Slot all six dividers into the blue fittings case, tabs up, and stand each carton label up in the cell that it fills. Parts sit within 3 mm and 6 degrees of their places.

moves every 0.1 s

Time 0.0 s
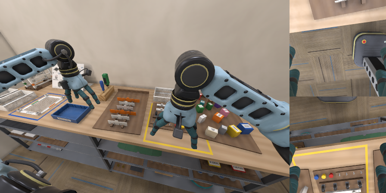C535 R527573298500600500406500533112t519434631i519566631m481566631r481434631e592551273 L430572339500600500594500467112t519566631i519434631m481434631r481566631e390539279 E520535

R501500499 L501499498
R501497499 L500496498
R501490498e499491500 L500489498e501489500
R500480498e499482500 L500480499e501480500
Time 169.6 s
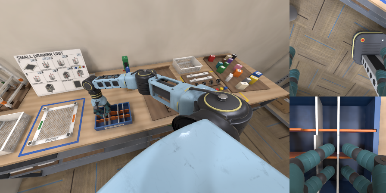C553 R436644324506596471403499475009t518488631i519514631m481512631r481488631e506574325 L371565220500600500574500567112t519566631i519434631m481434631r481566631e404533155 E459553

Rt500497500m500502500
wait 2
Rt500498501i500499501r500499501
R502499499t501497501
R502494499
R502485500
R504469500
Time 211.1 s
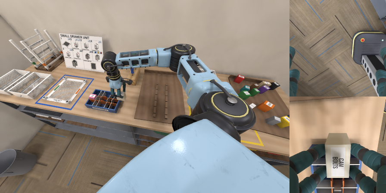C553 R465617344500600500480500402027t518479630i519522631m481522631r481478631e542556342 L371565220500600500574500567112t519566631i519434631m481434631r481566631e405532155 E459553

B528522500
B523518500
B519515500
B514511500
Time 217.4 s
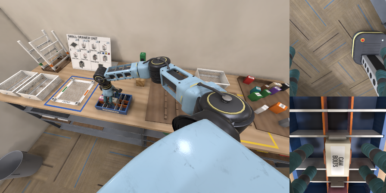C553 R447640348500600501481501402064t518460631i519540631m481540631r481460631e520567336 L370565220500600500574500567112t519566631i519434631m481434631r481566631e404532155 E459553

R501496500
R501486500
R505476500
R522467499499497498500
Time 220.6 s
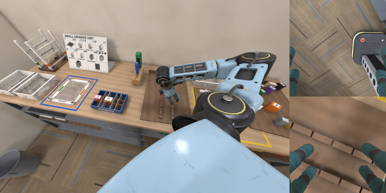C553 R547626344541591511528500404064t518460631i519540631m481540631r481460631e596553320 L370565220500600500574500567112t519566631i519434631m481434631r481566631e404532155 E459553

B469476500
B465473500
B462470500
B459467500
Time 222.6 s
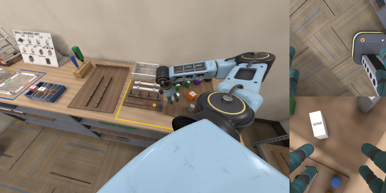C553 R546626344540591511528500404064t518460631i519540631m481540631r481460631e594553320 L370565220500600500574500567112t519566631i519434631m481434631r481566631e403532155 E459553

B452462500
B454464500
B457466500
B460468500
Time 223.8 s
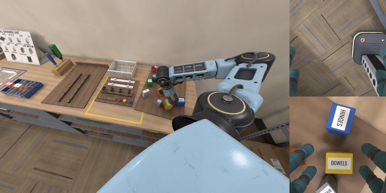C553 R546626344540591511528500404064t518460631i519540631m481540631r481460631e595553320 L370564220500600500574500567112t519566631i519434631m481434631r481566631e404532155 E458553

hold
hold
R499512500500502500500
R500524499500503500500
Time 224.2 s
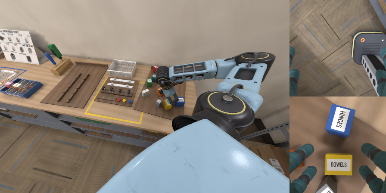C553 R546627344541591511527500404064t518460631i519540631m481540631r481460631e595553321 L370565220500600500574500567112t519566631i519434631m481434631r481566631e404532155 E459553

R501532499
R501531498
R500521499
R500511499
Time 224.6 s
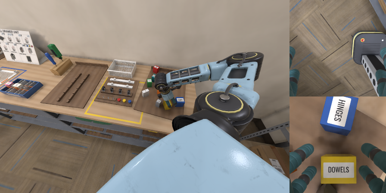C553 R546637344541590510525499403064t518460631i519540631m481540631r481460631e591555324 L370565220500600500574500567112t519566631i519434631m481434631r481566631e404532155 E459553

hold
hold
hold
hold
Rt500505500i500495500m500495500r500505500
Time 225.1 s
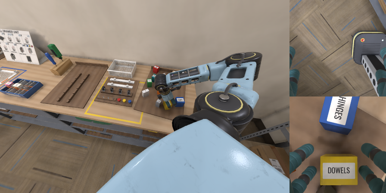C553 R546638344541591510525500403064t518460631i519540631m481540631r481460631e591555324 L370565220500600500574500567112t519566631i519434631m481434631r481566631e404532155 E459553

hold
Rt500505500i500495500r500505500
Rt500505500i500495500m500495500r500505500
Rt500505500i500495500m500495500r500505500
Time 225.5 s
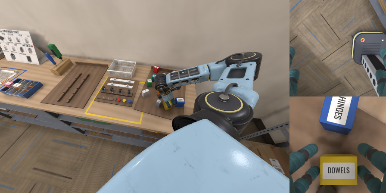C553 R546638344541591510525500403053t518465631i519535631m481536631r481465631e591555324 L370565220500600500574500567112t519566631i519434631m481434631r481566631e404532155 E459553

Rt500501500i500499500m500499500r500501500
Rt500505499i500491499m500491499r500509499
Rt500511498i500481496m500480496r500520496
Rt500516496i500475493m500472493r500527493
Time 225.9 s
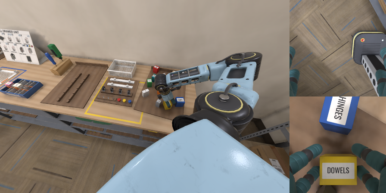C553 R546638344541591510525500403039t518472630i519526630m481533631r481468631e591555324 L370565220500600500574500567112t519566631i519434631m481434631r481566631e404532155 E459553

Rt500498501i500504501m500497500r500502500
Rm500497500
Rr500502500
R501492499m500495499
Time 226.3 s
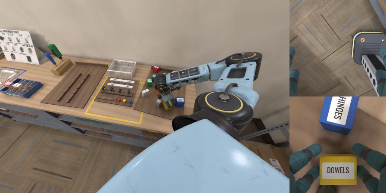C553 R546638344541591510525500403040t518471631i519527631m481534632r481467631e591555324 L370565220500600500574500567112t519566631i519434631m481434631r481566631e404532155 E459553

R501480500m500494499r500504500
R497462500r500505500
R491444499501497500500m500494499r500506499
R474443498500490500500m500493499
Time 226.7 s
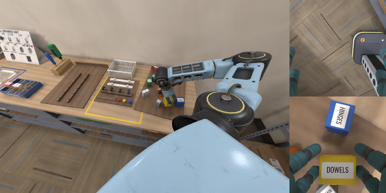C553 R544624344540591512527500404044t518470631i519530631m481533631r481466632e594553322 L370565220500600500574500567112t519566631i519434631m481434631r481566631e404532155 E459553

R451456498500480499500r500507499
R430475497500472499500r500507499
R418489497500467499500m500492499r500508499e436509545
R415496496500465500500e429508539
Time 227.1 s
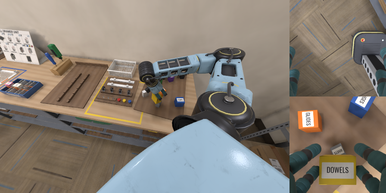C553 R521616343536590523556500417044t518470631i519530631m481533631r481467631e581555332 L370565220500600500574500567112t519566631i519434631m481434631r481566631e404532155 E459553

R415498496500465500500m500491499r500509499e428504532
R415499495500465501500
R414499496500465501500m500490499r500510499
R415499496500465501500m500490498r500510498
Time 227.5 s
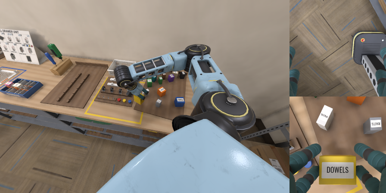C553 R492615342524590535584498446044t518470631i519530631m481533631r481467632e556556341 L370565220500600500574500567112t519566631i519434631m481434631r481566631e404532155 E459553

R416499497500465501500r500511498
R427500497500469502500m500489498
R442500497500475502500r500512498
R463500498501484502500
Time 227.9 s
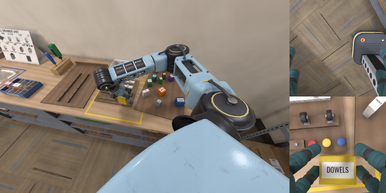C553 R469615341512591541597498476044t518470631i519530631m481533631r481467631e537557341 L370565220500600500574500567112t519566631i519434631m481434631r481566631e405532155 E459553

R481500499501491502500m500488498r500513498
hold
Rm500487498r500513497
Rr500514497
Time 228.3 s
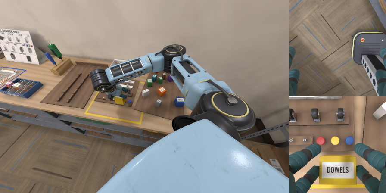C553 R465616341508590542598500482044t518470631i519530631m481533631r481467631e533557341 L370565220500600500574500567112t519566631i519434631m481434631r481566631e404532155 E459553

hold
Rm500486497r500514497
hold
Rm500485497r500515497 B501501500
B503502500
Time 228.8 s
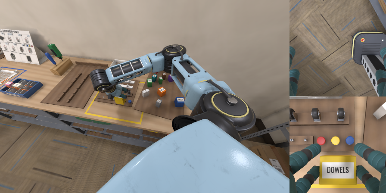C553 R465616341508590542598500482044t518470631i519530631m481533631r481468631e533557341 L370565220500600500574500567112t519566631i519434631m481434631r481566631e404532155 E459553

R501499500m500484497 B504503500
Rr500516497 B505504500
B506505500
Rm500483497 B507506500
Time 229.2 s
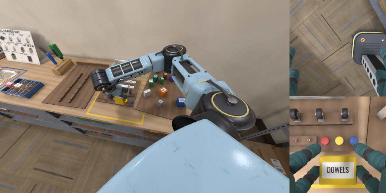C553 R465616341508590542598500482044t518470631i519530631m481533631r481468631e533557341 L370565220500600500574500567112t519566631i519434631m481434631r481566631e404532155 E459553

Rr500517497 B508506500
Rm500483496r500517496 B508506500
Rm500482496 B508506500
Rr500518496 B508506500
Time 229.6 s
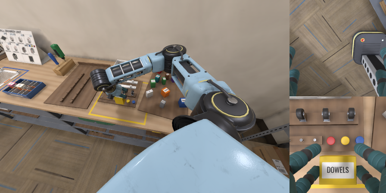C553 R465616341508590542598500482044t518470631i519530631m481532631r481468631e534557341 L370565220500600500574500567112t519566631i519434631m481434631r481566631e405532155 E459553

B508506500
Rm500481496 B508506500
Rr500519496 B507506500
B507505500
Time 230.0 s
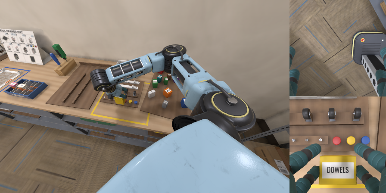C553 R465616341508590542598500482044t518470631i519530631m481532631r481468631e534557341 L370565220500600500574500567112t519566631i519434631m481434631r481566631e405532155 E459553

Rm500480496 B506504500
Rr500520496 B504503500
Rm500480495 B503502500
Rm500479495r500520495 B502502500
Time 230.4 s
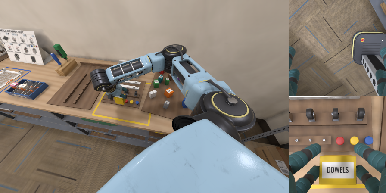C553 R465616341508590542598500482044t518470631i519530631m481532631r481468631e534557341 L371565220500600500574500567112t519566631i519434631m481434631r481566631e405532155 E459553

Rr500521495
B501501500
B502501500
Rm500478495r500522495 B503502500
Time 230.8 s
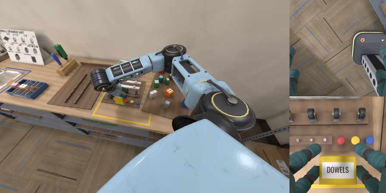C553 R465616341508590542598500482044t518470631i519530631m481532631r481468631e533557341 L370565220500600500574500567112t519566631i519434631m481434631r481566631e404532155 E459553

Rm500478494 B504503500
B505504500
Rm500477494 B506505500
Rr500523494 B507505500
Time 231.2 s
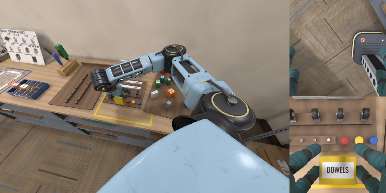C553 R465616341508590542598500482044t518470631i519530631m481532631r481468631e534557341 L370565220500600500574500567112t519566631i519434631m481434631r481566631e405532155 E459553

Rm500477494 B508506500
B508506500
Rm500476494r500524494 B508506500
B508506500
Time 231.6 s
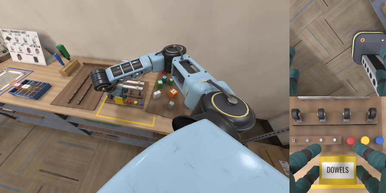C553 R465616341508590542598500482044t518470631i519530631m481532631r481468631e534557341 L370565220500600500574500567112t519566631i519434631m481434631r481566631e405532155 E459553

B508506500
B508506500
Rm500475493r500525493 B507505500
B505504500
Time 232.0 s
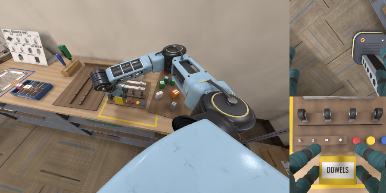C553 R465616341508590542598500482044t518470631i519530631m481532631r481468631e534557341 L370565220500600500574500567112t519566631i519434631m481434631r481566631e405532155 E459553

B504504500
Rr500526493 B504503500
Rm500474493
hold
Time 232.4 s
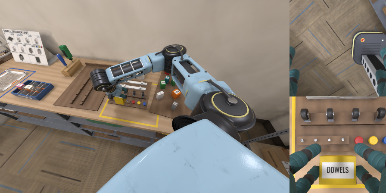C553 R465616341508590542598500482044t518470631i519530631m481532631r481468631e534557341 L371565220500600500574500567112t519566631i519434631m481434631r481566631e405532155 E459553

B501501500
Rr500527493 B502502500
Rm500473492r500527492 B503502500
B504503500
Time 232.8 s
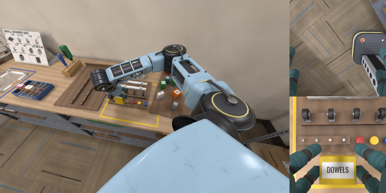C553 R465616341508590542598500482044t518470631i519530631m481532631r481468631e533557341 L370565220500600500574500567112t519566631i519434631m481434631r481566631e404532155 E459553

Rr500528492 B505504500
B506505500
Rm500472492 B507506500
B508506500
